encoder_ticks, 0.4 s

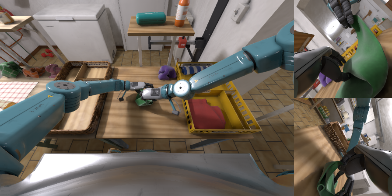R joints 107 24 -137 117 -22 -21 92, 415 4 127, 36 22 -91, 5 97 26, 0, tips 15 43 122, 20 55 125, 4 51 123. L joints 69 14 -112 43 16 52 52, 520 -12 40, 6 -64 -77, -7 76 -64, 36, tips 15 -22 124, 21 -73 125, 4 -73 125. Torso joints 340. Base. Head 0 57. Camera 127 0 582, 54 0 -84, 0 -100 0
3261,2326,495,3384,1796,1804,3099,0,15,43,122,20,55,125,4,51,123,2832,2213,777,2538,2226,2640,2634,36,15,-22,124,21,-73,125,4,-73,125,340,0,0,2048,2049,2700

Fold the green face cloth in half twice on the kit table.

3261,2326,495,3384,1796,1804,3099,0,17,53,118,20,48,122,5,50,123,2826,2213,779,2534,2227,2637,2630,24,15,-27,124,21,-65,125,4,-66,125,340,0,0,2048,2049,2700
